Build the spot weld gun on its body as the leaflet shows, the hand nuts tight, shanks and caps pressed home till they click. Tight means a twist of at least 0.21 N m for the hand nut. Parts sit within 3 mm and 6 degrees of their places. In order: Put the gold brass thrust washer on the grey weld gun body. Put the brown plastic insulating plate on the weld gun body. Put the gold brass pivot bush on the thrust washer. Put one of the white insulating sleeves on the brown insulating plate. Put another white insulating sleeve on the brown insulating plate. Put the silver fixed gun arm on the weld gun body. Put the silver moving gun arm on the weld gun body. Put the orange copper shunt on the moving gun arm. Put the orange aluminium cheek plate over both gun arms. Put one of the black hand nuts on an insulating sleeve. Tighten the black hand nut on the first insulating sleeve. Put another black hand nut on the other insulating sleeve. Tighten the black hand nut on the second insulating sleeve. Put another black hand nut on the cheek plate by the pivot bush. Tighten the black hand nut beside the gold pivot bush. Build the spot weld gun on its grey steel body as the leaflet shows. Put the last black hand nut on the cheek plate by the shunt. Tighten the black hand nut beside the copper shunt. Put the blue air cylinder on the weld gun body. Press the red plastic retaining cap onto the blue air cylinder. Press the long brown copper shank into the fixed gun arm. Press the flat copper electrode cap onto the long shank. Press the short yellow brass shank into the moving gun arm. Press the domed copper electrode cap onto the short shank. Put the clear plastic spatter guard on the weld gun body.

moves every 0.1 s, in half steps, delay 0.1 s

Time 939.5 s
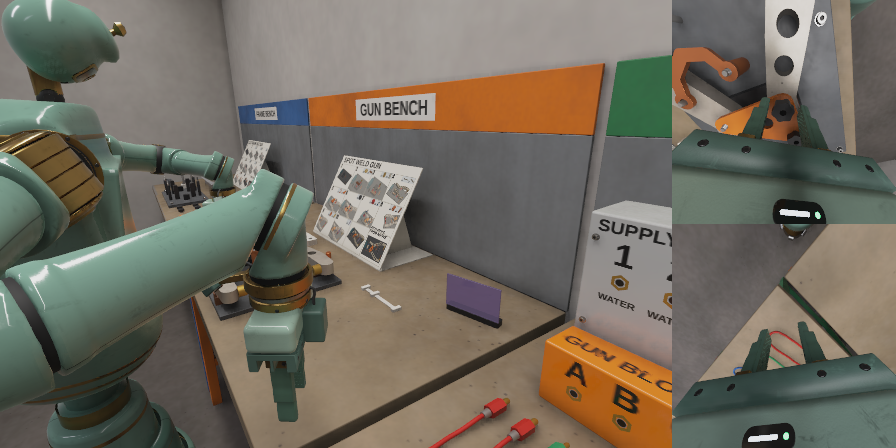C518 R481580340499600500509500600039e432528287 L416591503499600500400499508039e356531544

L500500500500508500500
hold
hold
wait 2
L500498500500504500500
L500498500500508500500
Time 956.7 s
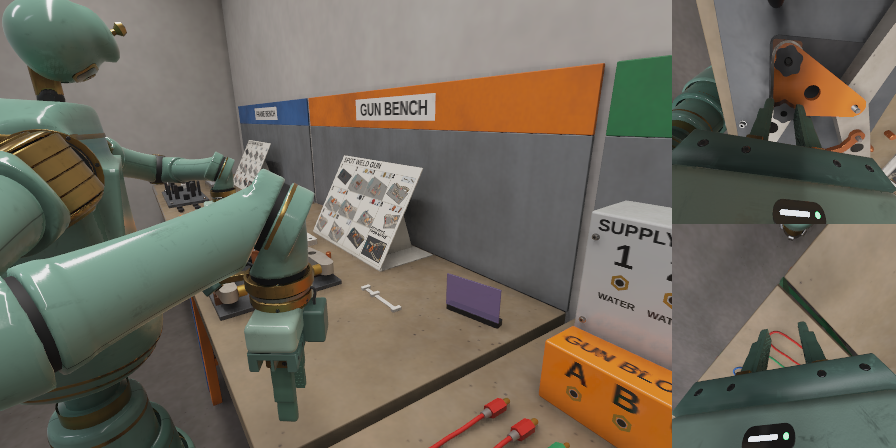C518 R481580340499600500509500600039e432528287 L417591504502600500599498511028e355541541

L498498498500620500500
L496498497500622500500
L496498497500622500500e497520493
L496498499500620500500
L496498497500620500500
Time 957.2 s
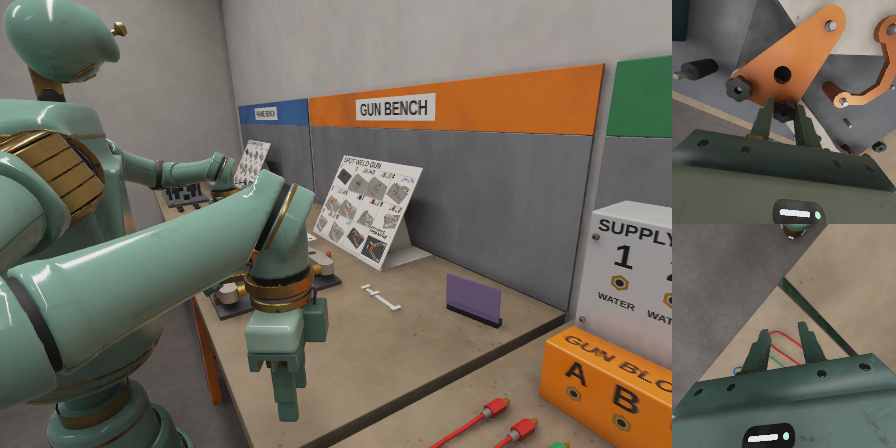C518 R481580340499600500509500600039e432528287 L417591503501600499553498415028e355545540

L496498499500622500500
L496498499500622500500e498522490
L496498499500620500500
L496498499500604500515
L496498499500522500512
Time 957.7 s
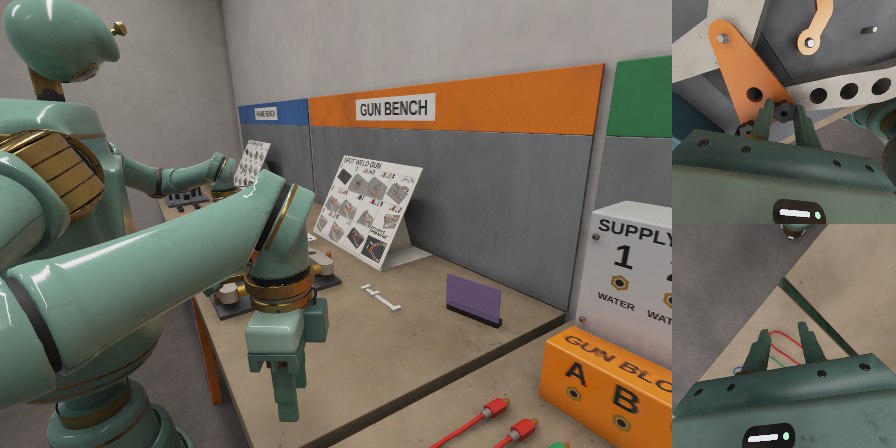C518 R481580340499600500509500600039e432528287 L417591503499600499447498415032e355550538

L498498500500432500500
L500500500500386500500e501484508
L500500500500378500500
L500500500500380500500
L498498500500380500500
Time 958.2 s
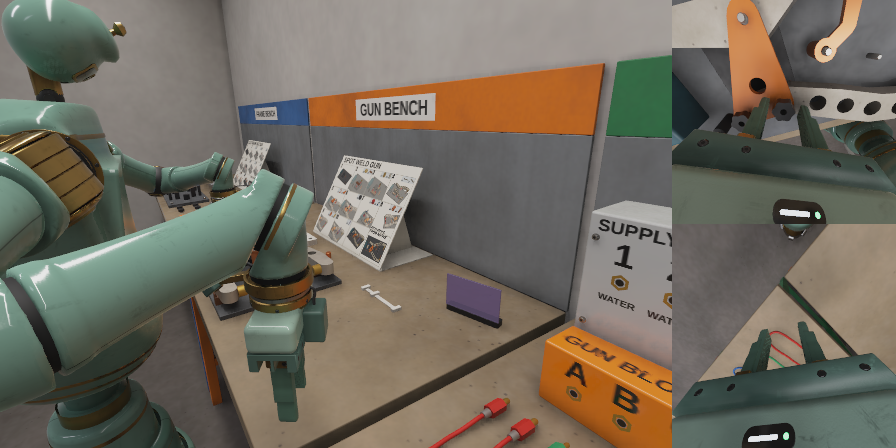C518 R481580340499600500509500600039e432528287 L417591503500600498515498401040e355546540

L498498500500380500500
L500500500500380500500
L500500500500378500500e502490502
L500500502500378500500
L500500500500380500500
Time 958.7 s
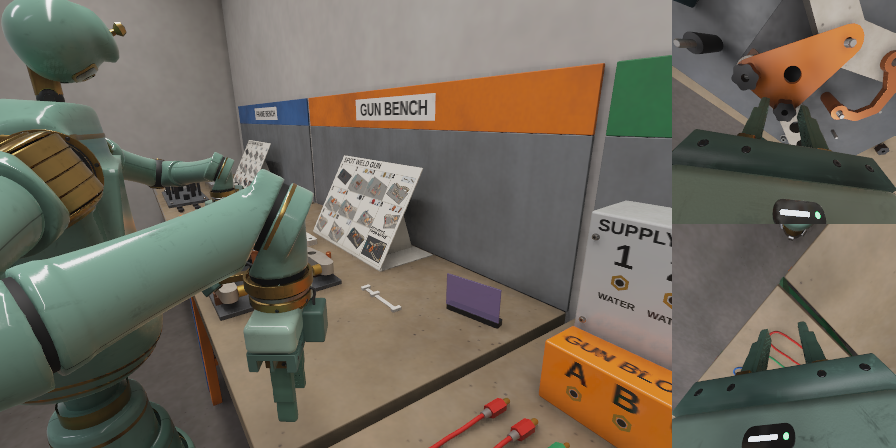C518 R481580340499600500509500600039e432528287 L417591503501600499592498460040e355542541

L500500500500380500500
L500498500500380500500
L498498500500380500500
L498498498500380500500
L500498500500378500500
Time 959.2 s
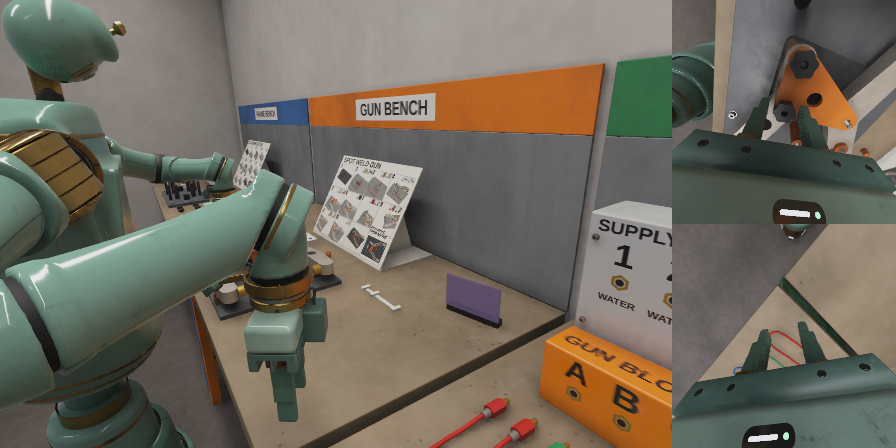C518 R481580340499600500509500600039e432528287 L417591504501600501576498565040e356538542

L500498500498378500500
L500500500498380500500
L498500500500380500500
L498498500500380500500
L500498498500378500500e502496502
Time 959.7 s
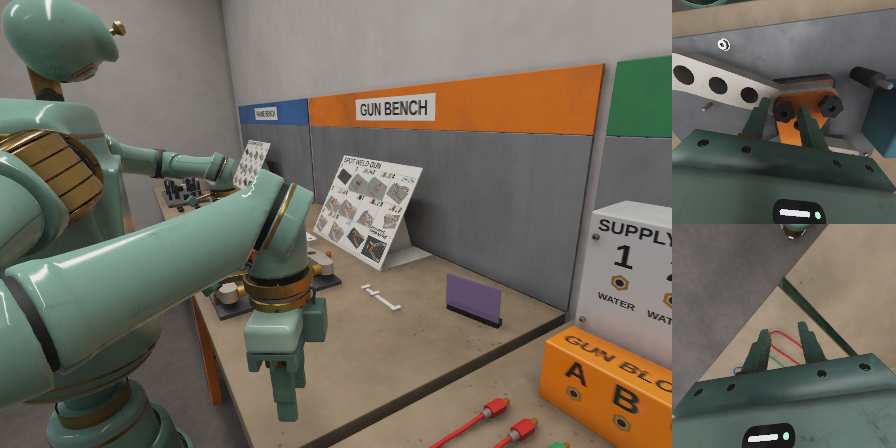C518 R481580340499600500509500600039e432528287 L416591503500600502463498593040e356534543

L500500500500378500500
L500500500500380500500
L500498500500388500500
L500500500500430500500
L500500500500474500500
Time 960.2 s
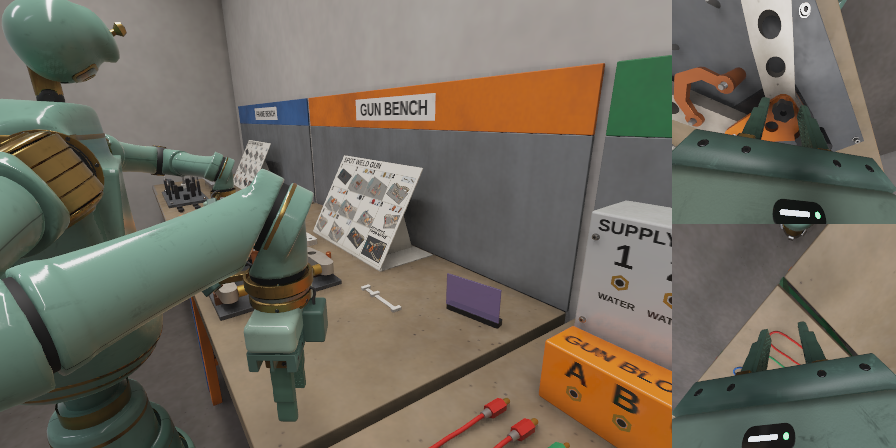C518 R481580340499600500509500600039e432528287 L416591503498600501401498513040e357532544

hold
hold
L498498500500552500460
L498498500500600500500
L498500500498620500500
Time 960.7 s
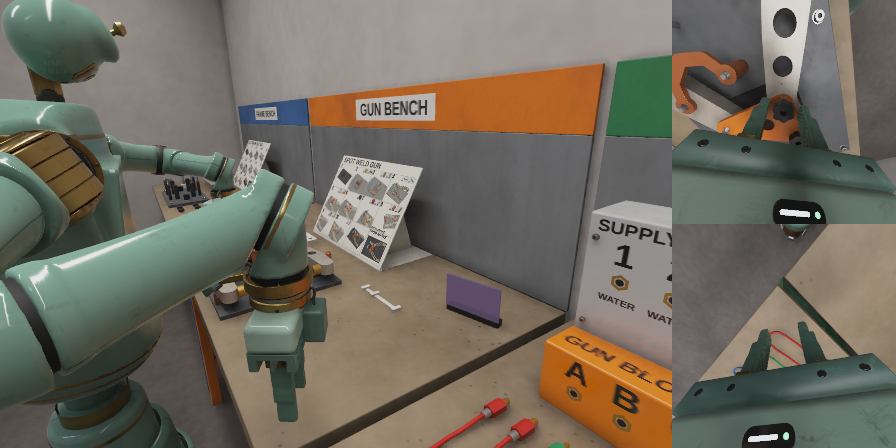C518 R481580340499600500509500600039e432528287 L416591503498600501406498533028e357533543

L498500500498620500500
L498500500500620500500
L498500500500622500500
L498500500500622500500
L498500500500620500500
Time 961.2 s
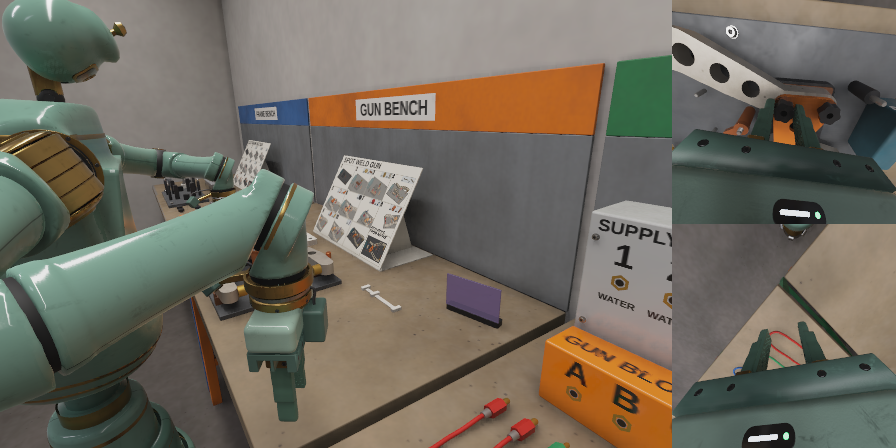C518 R481580340499600500509500600039e432528287 L416591503500600501489499599026e356535543

L498500500500620500500
L498500500500622500500e497518495
L498498498500622500500
L498498498500620500500
L498498498500620500500
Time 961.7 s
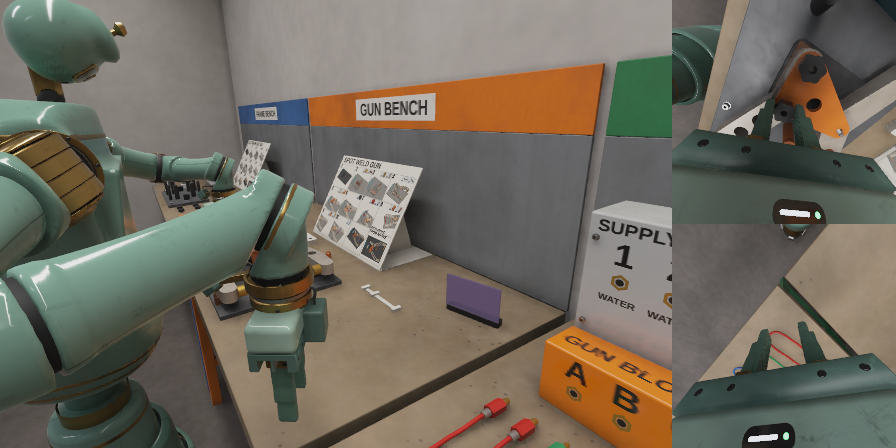C518 R481580340499600500509500600039e432528287 L417591504501600501585499553026e355539542

L498498498500620500500
L498498498500622500500
L498498498500622500500e497520493
L498498498500622500500
L496498497500620500500
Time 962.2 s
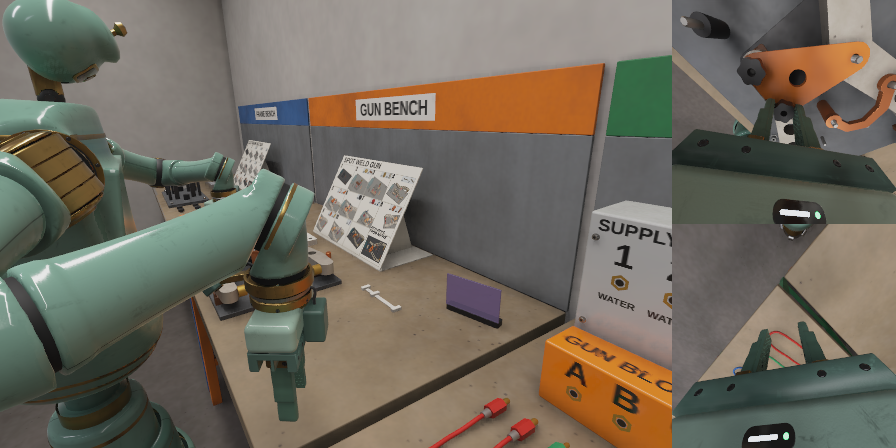C518 R481580340499600500509500600039e432528287 L417591503501600499584499446026e355543540

L496498499500620500500
L496498499500622500500
L496498499500620500500e499522492
L496498499500620500500
L496498499500622500500
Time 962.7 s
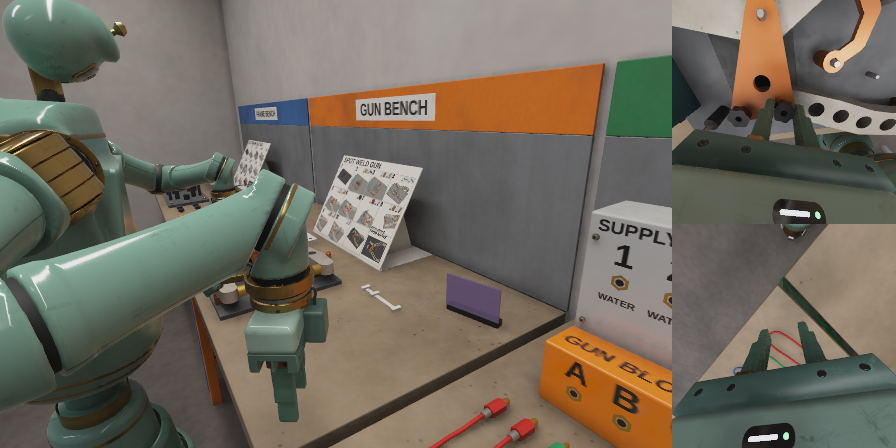C518 R481580340499600500509500600039e432529287 L417591503500600499489499401026e355548539

L496498499500606500515
L496498499500520500513
L496498499500430500500
L500498500500388500500e501484506
L502498500500380500500
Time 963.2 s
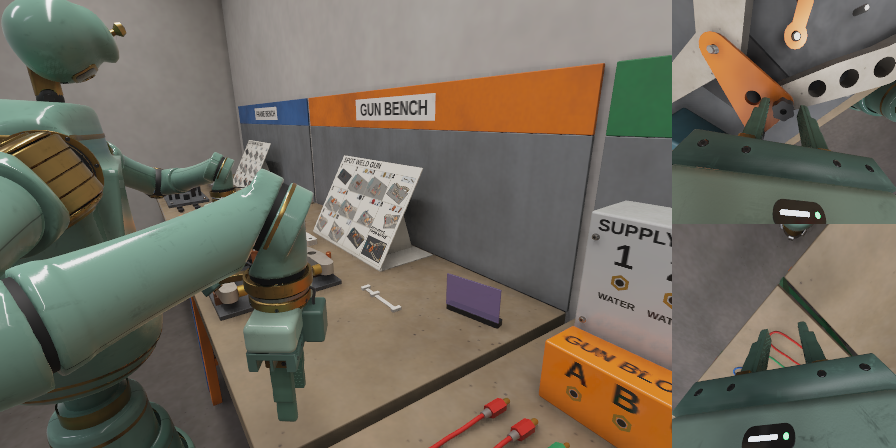C518 R481580340500600500509500600039e432528287 L416591503500600498470498405039e354548539

L500500500500378500500
L498500500500378500500
L498500500500380500500
L500498500500380500500
L500498500500380500500e501488504
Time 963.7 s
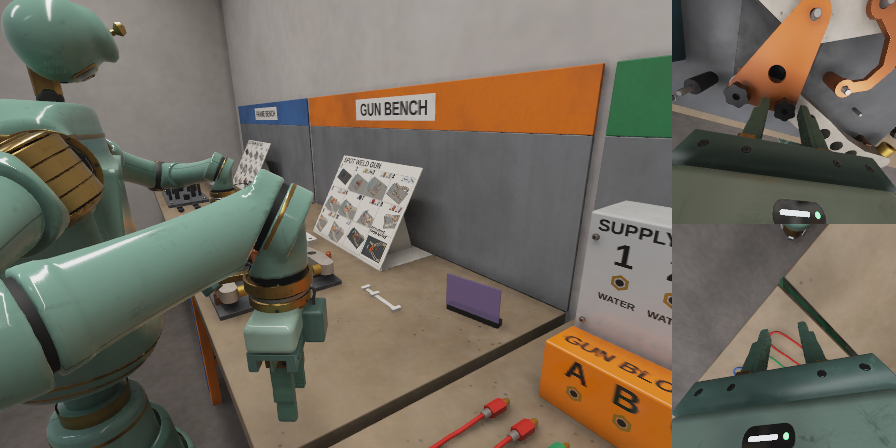C518 R481580340499600500509500600039e432528287 L417591503501600499573498432039e355542541

L498500502500380500500
L498500500500380500500
L500500500500380500500
L500500500500378500500
L500500500500378500500
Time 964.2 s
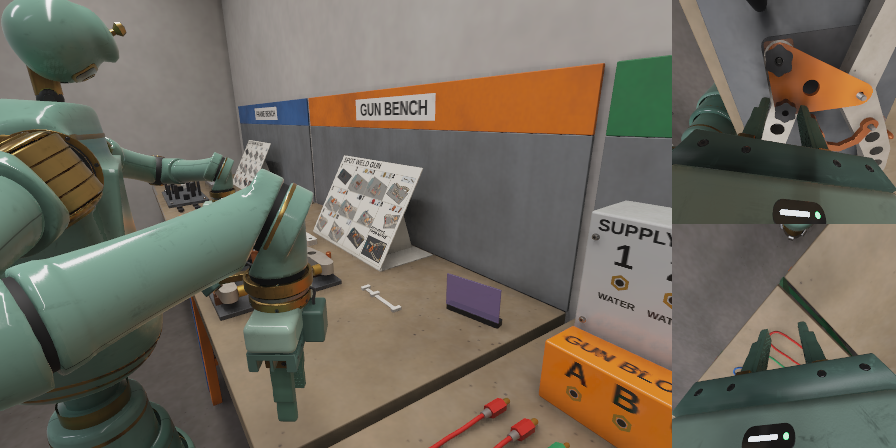C518 R481580340499600500509500600039e432528287 L417591504502600501593498537039e355539542

L500498500498380500500
L500498500498380500500
L498500500500380500500
L500500500500380500500
L500500500500380500500e502496500
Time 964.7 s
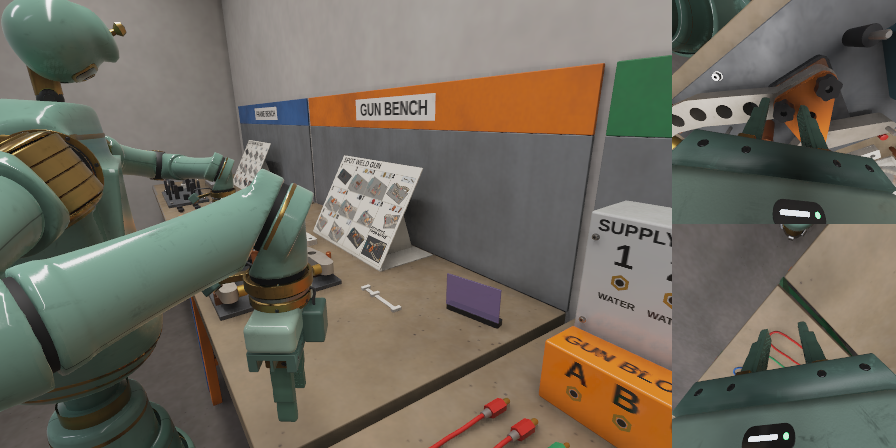C518 R481580340499600500509500600039e432528287 L416592503500600502507498600039e356535543

L498500500500378500500
L498500498498378500500
L500498500498380500500
L500498500500380500500
L498500500500388500500
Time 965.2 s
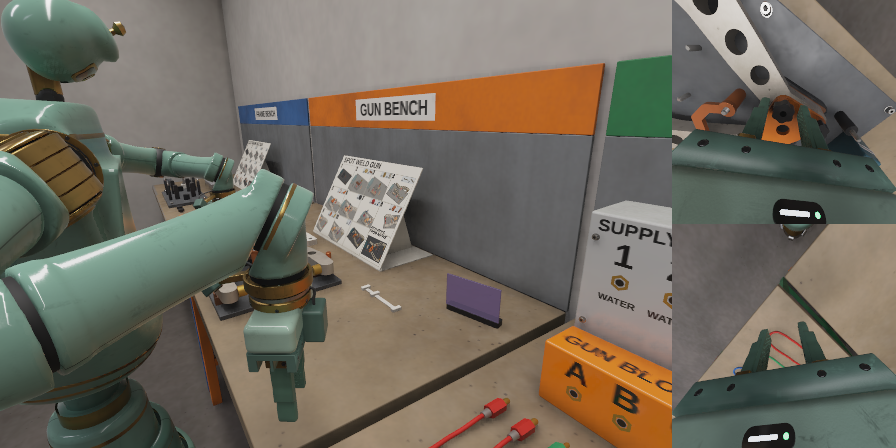C518 R481580340499600500509500600039e432528287 L416592503499600501413499549039e356533543

L500500500500430500500
L500500500500474500500
hold
hold
L500498500500548500460
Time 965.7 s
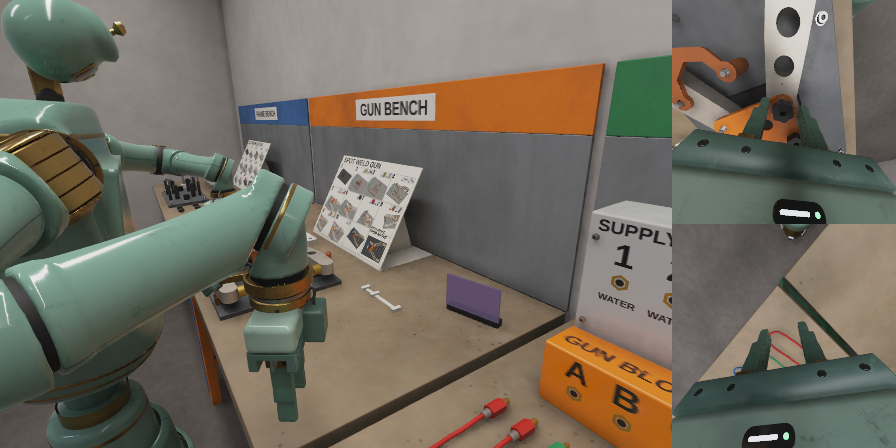C518 R481580340499600500509500600039e432528287 L416592503498600500400498508039e357532544

L500498500500596500500
L500500500500614500500
L496500499500614500500
L496500499500614500500
L496500499500614500500
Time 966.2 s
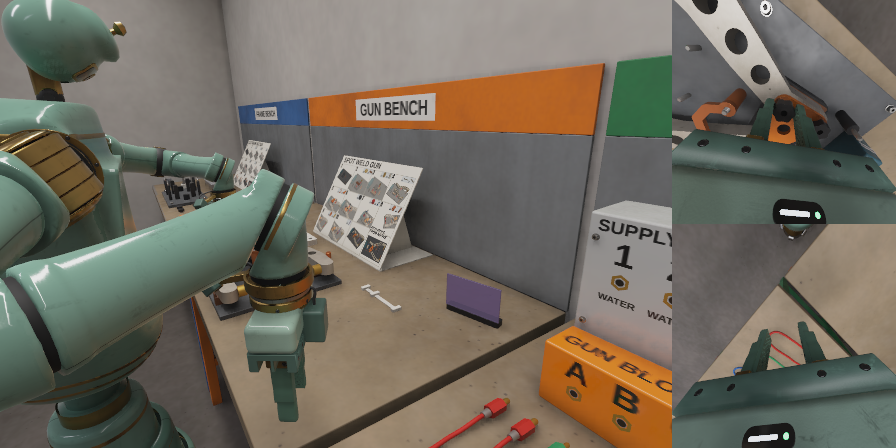C518 R481580340499600500509500600039e432528287 L416592503499600501442499582028e356534543

L496498499500614500500
L498498500500614500500
L496498499500614500500e497518495
L496498499500614500500
L496498499500614500500
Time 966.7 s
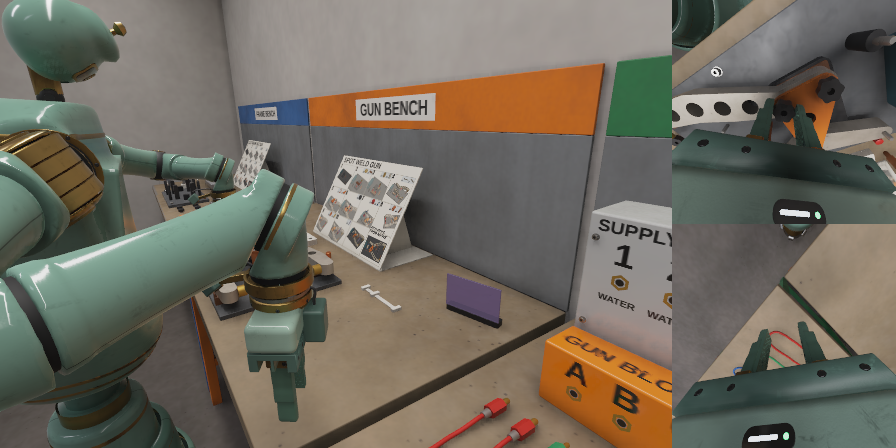C518 R481580340499600500509500600039e432528287 L417592504501600501543499590028e356538542

L496498499500614500500
L496498499500614500500
L496498499500614500500
L496498499500614500500
L496498497500614500500
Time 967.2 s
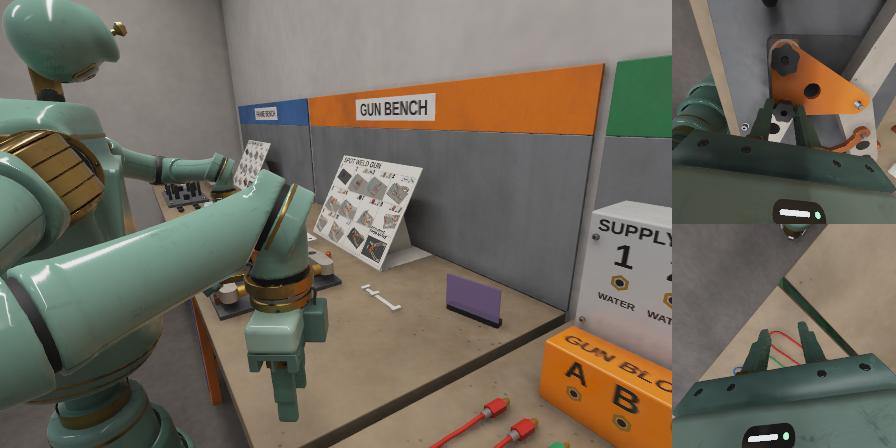C518 R481580340499600500509500600039e432528287 L417592503502600500599499517028e355540542

L496498497500614500500
L498498498500614500500e499520494
L496498497500614500500
L496498497500614500500
L496498497500614500500
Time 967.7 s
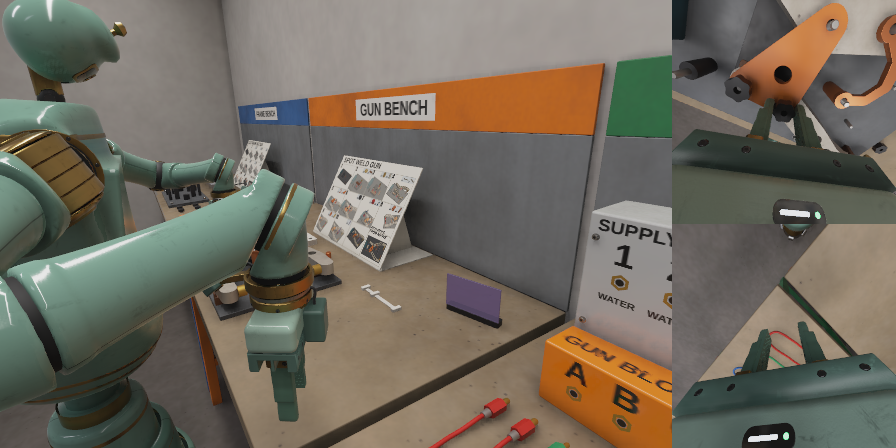C518 R481580340499600500509500600039e432528287 L417592503501600499554499416028e355545540

L496496497500614500500
L496496497500616500500e499520492
L496496497500612500500
L496496497500598500500
L496496497500582500500
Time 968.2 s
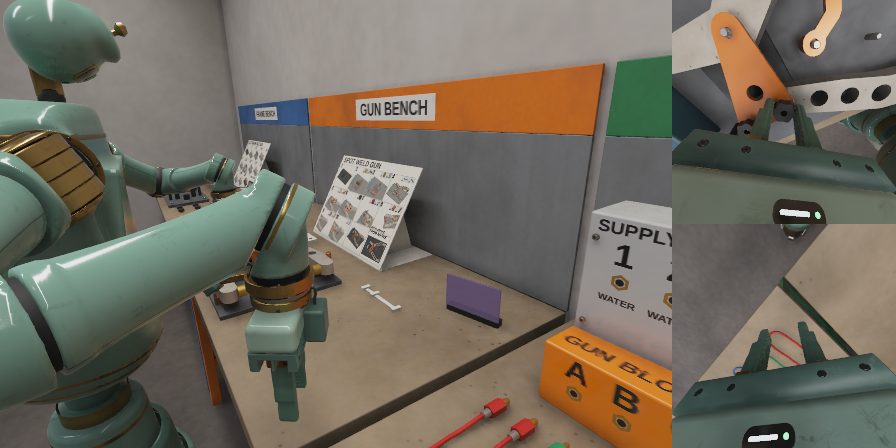C518 R481580340499600500509500600039e432528287 L417592503499600499455499411028e355549538

L498496498500566500500
L499498496500550500500
L499498496500530500500
hold
hold
